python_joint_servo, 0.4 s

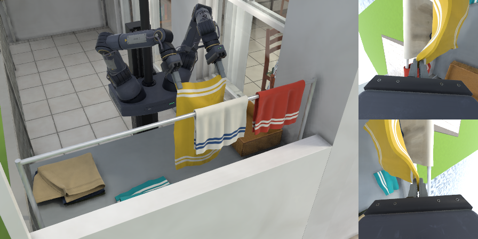R joints -3 32 46 61 -67 72 129, 632 -102 1328, 71 0 -70, 70 1 71, 4. L joints -30 27 -4 61 -36 60 -62, 632 105 1328, 71 0 -70, -70 0 -71, 4. Torso joints 568. Base. Camera 1813 -652 2143, -72 34 -60, 42 91 0
right.servo_j([-0.056, 0.565, 0.800, 1.070, -1.161, 1.255, 2.253])
right.gripper.move(0.004)
left.servo_j([-0.527, 0.468, -0.072, 1.070, -0.633, 1.039, -1.077])
left.gripper.move(0.004)
torso.move(0.568)
base.move(0.000, 0.000, 0.000)

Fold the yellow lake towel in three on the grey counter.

right.gripper.move(0.005)
left.servo_j([-0.527, 0.468, -0.072, 1.071, -0.633, 1.039, -1.079])
left.gripper.move(0.000)
